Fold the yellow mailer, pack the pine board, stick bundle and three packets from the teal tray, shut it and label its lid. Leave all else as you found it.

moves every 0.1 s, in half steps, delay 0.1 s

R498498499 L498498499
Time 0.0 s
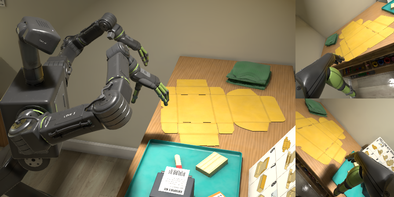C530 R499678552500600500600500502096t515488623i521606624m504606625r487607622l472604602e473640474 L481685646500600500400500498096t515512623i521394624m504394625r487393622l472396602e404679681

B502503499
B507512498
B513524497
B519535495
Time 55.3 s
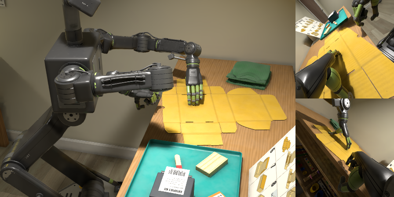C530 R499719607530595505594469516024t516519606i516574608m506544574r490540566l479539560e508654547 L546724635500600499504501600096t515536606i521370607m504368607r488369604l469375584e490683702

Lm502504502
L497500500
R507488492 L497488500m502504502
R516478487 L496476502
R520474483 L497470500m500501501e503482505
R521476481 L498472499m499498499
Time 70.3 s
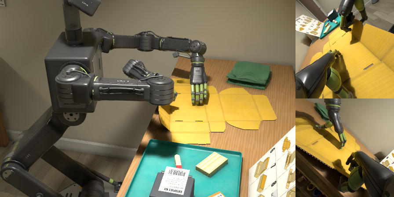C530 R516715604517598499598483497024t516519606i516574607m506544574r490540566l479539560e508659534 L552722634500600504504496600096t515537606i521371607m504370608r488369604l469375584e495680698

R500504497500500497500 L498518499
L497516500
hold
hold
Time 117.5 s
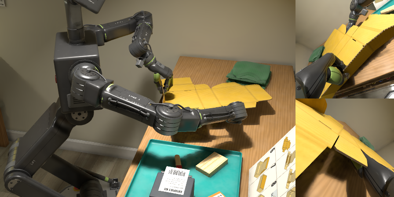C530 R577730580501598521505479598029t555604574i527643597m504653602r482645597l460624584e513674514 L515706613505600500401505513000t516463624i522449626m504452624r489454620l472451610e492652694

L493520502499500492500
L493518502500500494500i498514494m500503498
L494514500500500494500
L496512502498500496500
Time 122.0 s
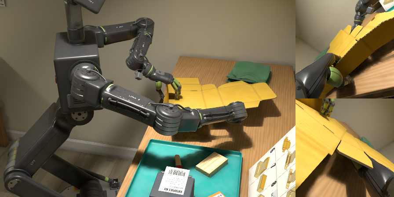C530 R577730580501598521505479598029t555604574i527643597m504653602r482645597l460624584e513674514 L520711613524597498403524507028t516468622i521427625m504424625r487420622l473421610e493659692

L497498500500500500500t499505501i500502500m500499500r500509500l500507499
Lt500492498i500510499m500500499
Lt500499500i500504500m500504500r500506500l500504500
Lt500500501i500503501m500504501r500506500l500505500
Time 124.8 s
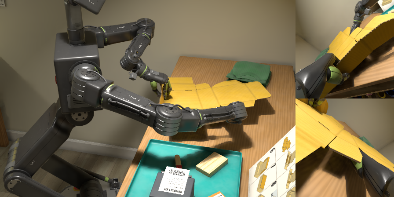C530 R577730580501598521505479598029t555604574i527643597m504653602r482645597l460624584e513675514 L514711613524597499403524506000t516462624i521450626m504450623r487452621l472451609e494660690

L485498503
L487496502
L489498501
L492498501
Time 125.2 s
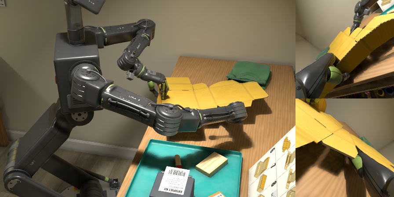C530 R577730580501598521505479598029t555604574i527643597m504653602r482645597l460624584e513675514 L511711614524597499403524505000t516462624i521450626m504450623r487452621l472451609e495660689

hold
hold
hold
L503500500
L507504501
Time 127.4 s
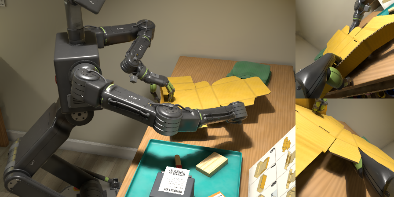C530 R577730580501598521505479598029t555604574i527643597m504653602r482645597l460624584e513674514 L515714614524597499403524505031t515476624i521430625m504431625r487431621l472428609e494661690

L486460501t500502500i500498500m500498500r500497500l500497500
L485454503
L486454501t500503500i500497500m500497500r500497500l500497500e500468500
L486454501e500466500
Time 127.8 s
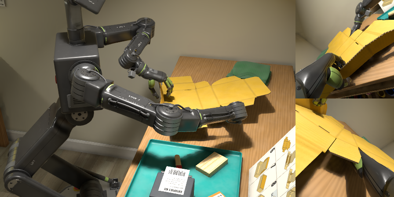C530 R577730580501598521505479598029t555604574i527643597m504653602r482645597l460624584e513674514 L513706614524597499403524505034t515478624i521429625m504429625r487428621l472426609e494656690

L489456501t500503500i500497500m500496500r500497500l500497500e499470502
L490464502500502500500
L493474505500504500500t500506500i500494500m500494500r500494500l500494500
L498482506503512500500
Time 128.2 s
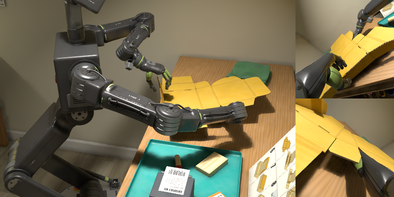C530 R577730580501598521505479598029t555604574i527643597m504653602r482645597l460624584e513674514 L511697614524597499403524507042t515481624i521424625m504424625r487424621l472422609e493651691

L502488507506522500500t500506500i500495500m500495500r500495500l500495500
L508488512506528500500t500507500i500493500m500494500r500494500l501496500
L513490516506530500500i500495500l500495500
L518492518507530501500t501510500i500491500m500491500r500491500l500492499
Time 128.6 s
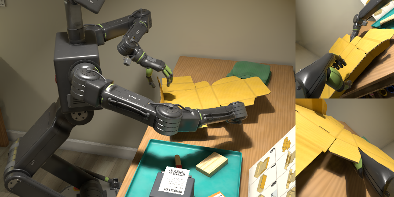C530 R577730580501598521505479598029t555604574i527643597m504653602r482645597l460624584e513674514 L512695616524597499406523524056t514488624i521418625m504418625r487417622l473416609e487649700

L521492521507532501500t501505500i500496500m500496500r500496500l500496500
L523490522507534501500t500512500i500489500m500488500r500488500l500493498
L524492524507536501500t500504500i500496500m500496500r500496500l500496499e454492545
L523494522507536501500t500513500i500487500m500486500r501489500l499489495
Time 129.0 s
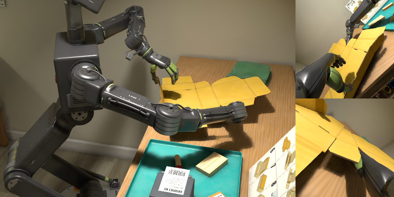C530 R577730580501598521505479598029t555604574i527643597m504653602r482645597l460624584e513674514 L518694621522598499416520551078t515500624i521407625m503407625r487406622l473407608e478648711

L521496521508536499500t500505500i500495500m501495500r500495500l500494498
L521498515505538497500t500513497i500488498m501487499r500487499l500492496
L519500511502538494500t500506499i500495499m500494500r500492500l500495497
L515504510500536494500t500512495i500488495m500488497r500487496l499489493
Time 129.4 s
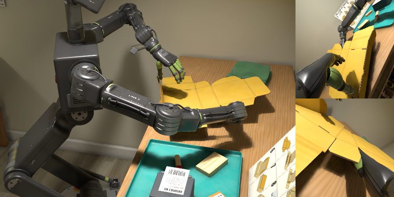C530 R577730580501598521505479598029t555604574i527643597m504653602r482645597l460624584e513674514 L523694624523597497435518574096t515511623i521394624m504395625r487394621l472398604e471648716

L515508510500536494500t500503499i500499500m500499500r500499500l499497498
L515512510500534494500t500508496i500489494m500490494r500492495l500490493
L513514509498534493500i500493496m500495497r500495497l501496497
L513516506498532493500t500510494i500488492m500489493r500490493l500490493e497510503
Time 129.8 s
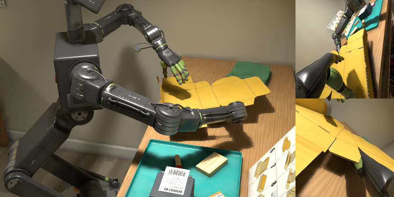C530 R577730580501598521505479598029t555604574i527643597m504653602r482645597l460624584e513674514 L527696626525596489457521588096t515519619i521386620m504386620r487386617l473390598e468650719

L512518505501530493500t500505497i500497497m500496498r500496497
L509518502501528493500t500509494i500492493m500491493r500492494l498490491
L506518502498528493500t499505496i500495496m500495496l499494494
L506518502500526494500t500507494i500491493m500492493r500491494l499495495
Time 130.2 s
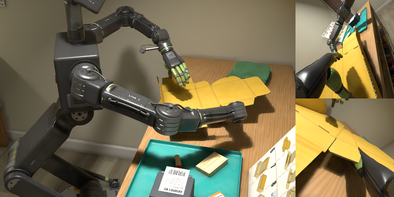C530 R577730580501598521505479598029t555604574i527643597m504653602r482645597l460624584e513674514 L530701627527595483479523595096t515529614i521378613m504377614r487378611l471382591e469655719

L505518504501522496500t500504496m500494496r500494495l499496496
L502518501500520497500t501505495i500494495m500494495r500494495
L499518502500518497500t500504496l499496495
L499520502500512497500t500503497l499496495
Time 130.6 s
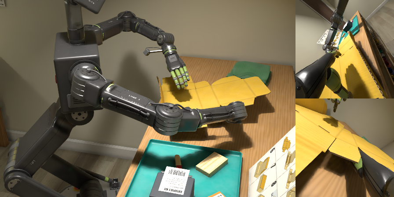C530 R577730580501598521505479598029t555604574i527643597m504653602r482645597l460624584e513674514 L531705627526594479493524597096t515534609i521372608m504371609r487371606l471378588e470661718

L497526500
L496532499
L496534499e503512497
L497520500e503504497
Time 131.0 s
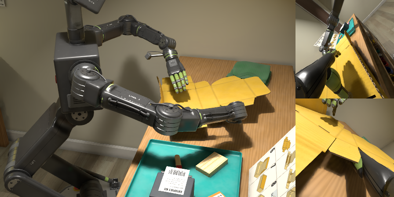C530 R577730580501598521505479598029t555604574i527643597m504653602r482645597l460624584e513674514 L530712627526594478496524597096t515536607i521370607m504370608r487370605l470376585e470665717

L498504499
hold
L497500500
hold
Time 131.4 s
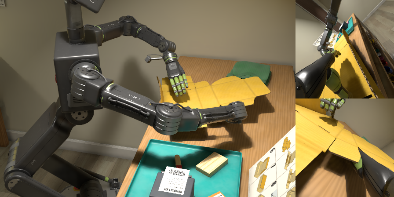C530 R577730580501598521505479598029t555604574i527643597m504653602r482645597l460624584e513674514 L531713627526594478496524597096t515536607i521370607m504370608r487370605l470376585e471665717

hold
L497502500
L497506500
L497510500
L498512499
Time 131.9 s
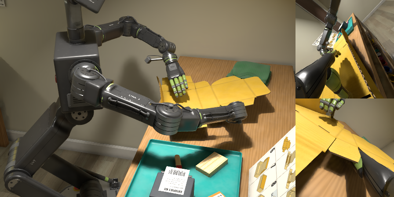C530 R577730580501598521505479598029t555604574i527643597m504653602r482645597l460624584e513674514 L530715627526594478496524597096t515536607i521370607m504370608r487370605l470376585e470665717

L498512499501500498500
L498512499503500500500
L497512500
L497514500503500500500
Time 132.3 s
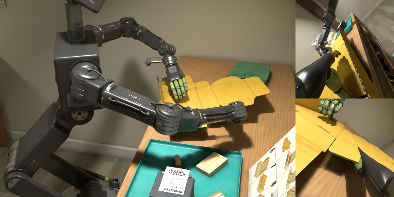C530 R577730580501598521505479598029t555604574i527643597m504653602r482645597l460624584e513674514 L530718627526594479497523597096t515536606i521370607m504370608r487370605l470376585e471667717

L497514500506500500500
L498512499510500501500t501500500
L498512499513500500500
L498512499516500500500
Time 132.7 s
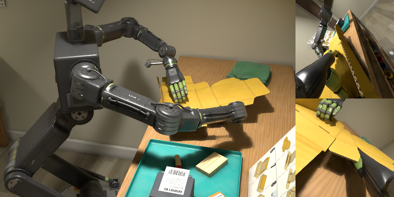C530 R577730580501598521505479598029t555604574i527643597m504653602r482645597l460624584e513674514 L531721627526595486497515599096t515536606i521370607m504370608r487370605l470376585e473665715

Rt499500500 L497512500516500500500
L499512502513500500500e516484487
Rt499501500 L497512500511500502500
Rt501500500 L497512500511500502500i502501501
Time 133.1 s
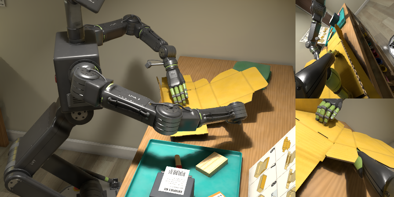C530 R577730580501598521505479598029t554604574i527643597m504653602r482645597l460624584e513674514 L531722627526597496496505600096t515537606i520370607m503369608r487370605l470376585e477661712

Rt500501500 L497512500510502501500
Rt501500500 L496512502508502499500t501499501m501501501
L496514502508502499500i502502501
Rt502499500 L495514503509502502500t500499501i503502501m502501502
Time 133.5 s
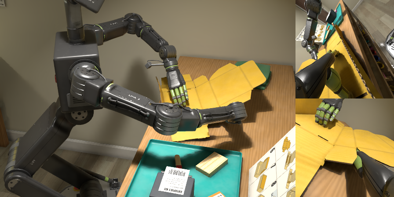C530 R577730580501598521505479598029t555604574i527643597m504653602r482645597l460624584e513674514 L531723627527596502496499600096t516537606i520369606m502369607r487370605l470376585e478659711

Ri500500501 L495514503
L494514500i503503502m503502503
Rt501500500 L494514500t499499501i503503503
Ri501500500 Li503503503m504503504
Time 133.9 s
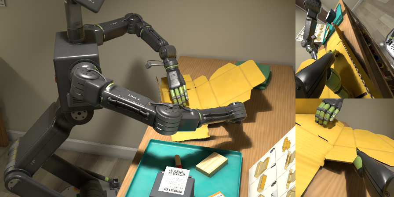C530 R577730580501598521505479598030t556604574i527643597m504653602r482645597l460624584e513674514 L531723627527596501496500600096t516536606i520369606m502369607r487370605l470376585e478659711

Ri500501499 Lt499499501
Rt501500500i500501499 L498514499i503504503
Ri500501499 L503516497m504504503
Ri500499501 L504516495508502499500t498499501
